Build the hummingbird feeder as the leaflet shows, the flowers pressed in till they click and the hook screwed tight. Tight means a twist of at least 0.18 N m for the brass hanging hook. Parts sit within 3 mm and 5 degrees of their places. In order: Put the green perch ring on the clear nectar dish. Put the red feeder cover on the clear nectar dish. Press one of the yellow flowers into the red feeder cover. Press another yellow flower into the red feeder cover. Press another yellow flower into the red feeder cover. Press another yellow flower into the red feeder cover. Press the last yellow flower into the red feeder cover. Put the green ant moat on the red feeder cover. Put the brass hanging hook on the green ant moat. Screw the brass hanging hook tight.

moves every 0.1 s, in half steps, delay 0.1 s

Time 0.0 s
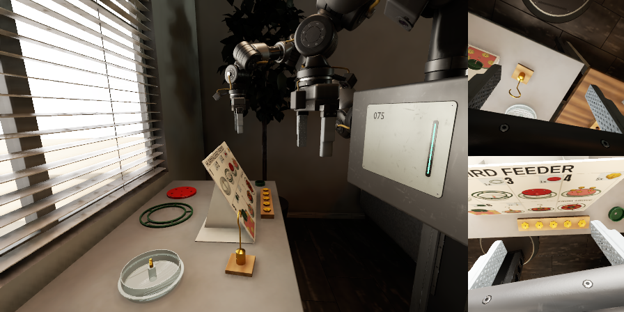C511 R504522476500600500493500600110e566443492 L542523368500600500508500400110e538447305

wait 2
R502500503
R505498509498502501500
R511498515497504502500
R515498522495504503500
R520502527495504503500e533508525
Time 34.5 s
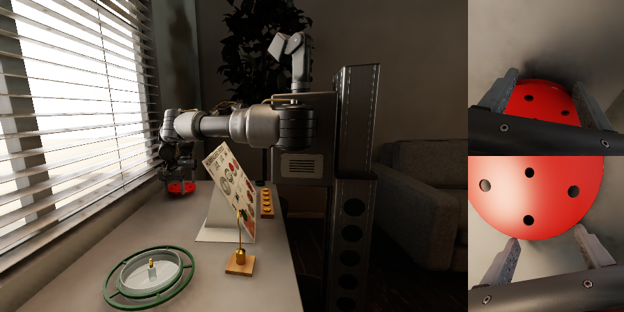C511 R432591534497599484401499515070e490497560 L426591497502599517401500515070e453506431

R496456421498516499500 L474456425501516498500
R494478408500518500500 L470476414501518498500
R493492403500520500500 L470490412501520498500
R495498404500520500500e475502450 L472494413500520500500
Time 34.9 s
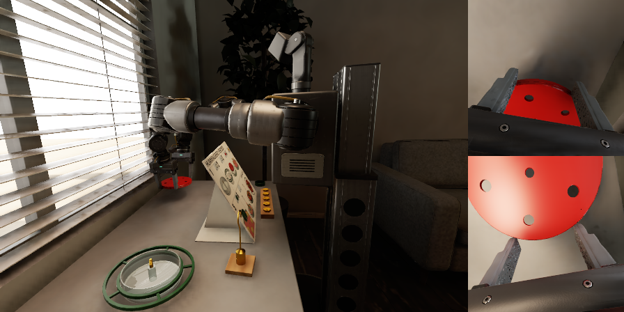C511 R431583521495599484403500524070e488494556 L422584485504598517403500524070e448502420

R494498405498518499500 L472496419500520500500
R494498414498516499500 L476496427500518500500
R496500428499514502500 L482500440500514500500
R497500458499508502500 L490500465500508500500
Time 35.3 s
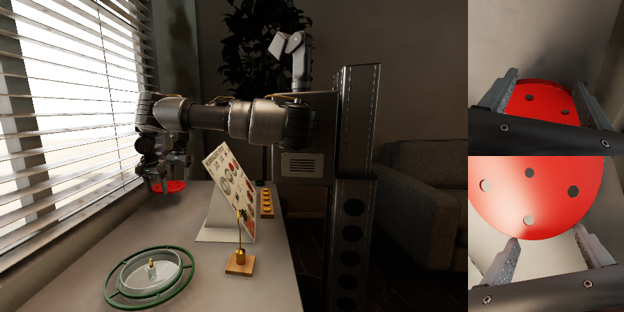C511 R430583503494599485407500537070e484495546 L416583468506599516407500537071e444500407

R499500483
hold
R500500500
hold
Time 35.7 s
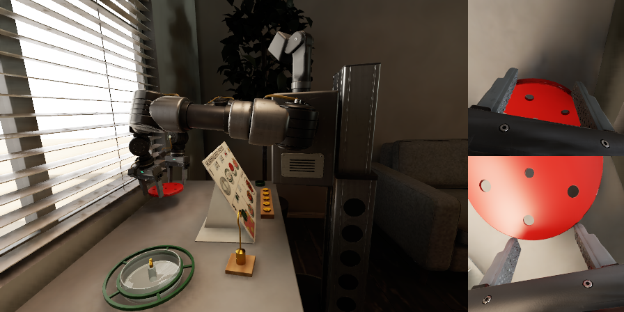C511 R430583498493599485409500540070e482496543 L415583463507599515408500540071e443500403

hold
hold
B500500502
B499500505
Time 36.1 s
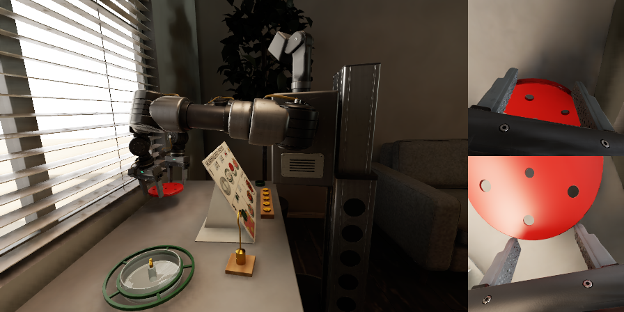C511 R430583498493599485409500540070e482496543 L415583463507599515408500540071e443500403

B499500509
B499500511
B499500513
B498500515
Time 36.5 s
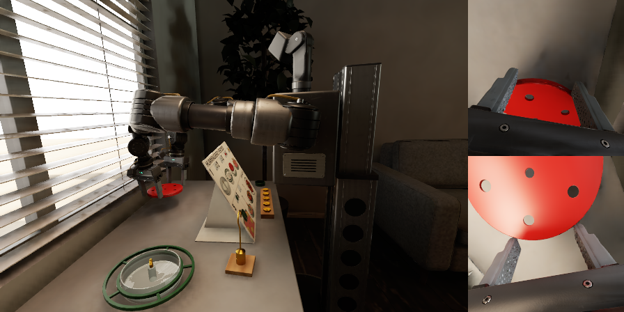C511 R429583495493599485408500538070e481496541 L415583460507599515408500538071e445500400

B498500517
B498500517
B498500517
B498500517
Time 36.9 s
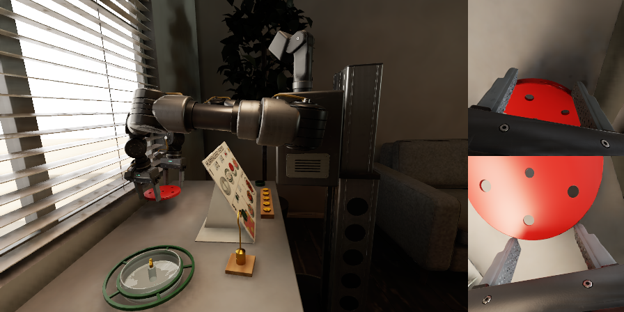C511 R428583488494599484406500534070e477496537 L415583452506599515406500534071e448500394

B498500517
B498500516
B498500515
B498500513
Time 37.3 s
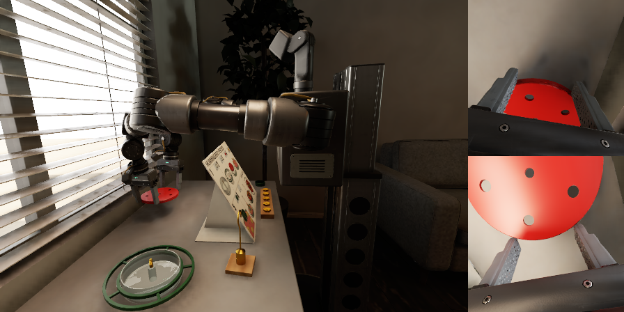C511 R427583481495599484404500530070e474496532 L416583445505599516404500529071e451500388

B498500511
B499500508
B500500505
B500500503
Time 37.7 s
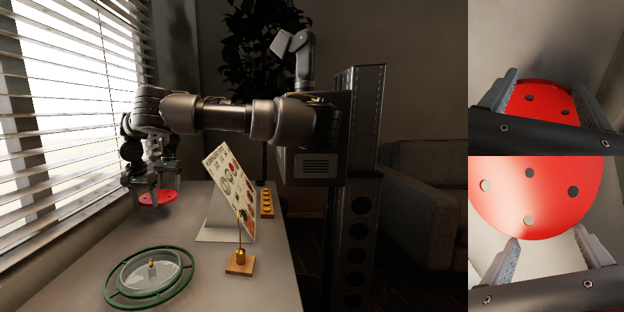C511 R426583475495599484403500526070e471496528 L416583439504599516403500526071e454500384

hold
B499500503
B499500505
B499500508
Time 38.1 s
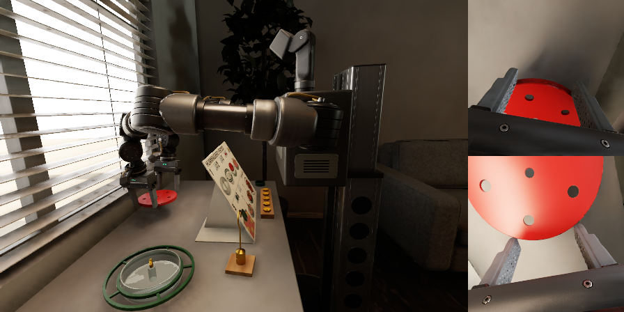C511 R426583475496599484403500526070e471496528 L416583438504599516403500525071e454500383

B499500511
B499500513
B498500515
B498500516
